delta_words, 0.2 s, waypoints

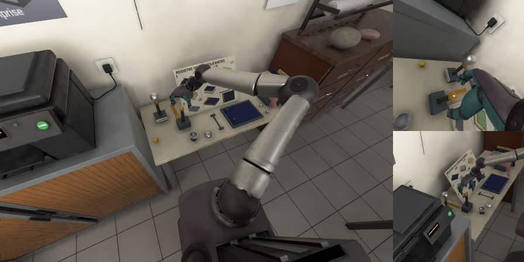R -82 584 573, 0 100 0, -95 0 32, 73, tips 15 3 125, 24 91 126, 6 90 126, -10 40 66, -22 39 60. Camera 776, 0 82 57, 100 0 0

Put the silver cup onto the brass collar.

R right 35 up 12 near 51 cw 1 open 1t500500500i500500500m500500500r500500500l500500500
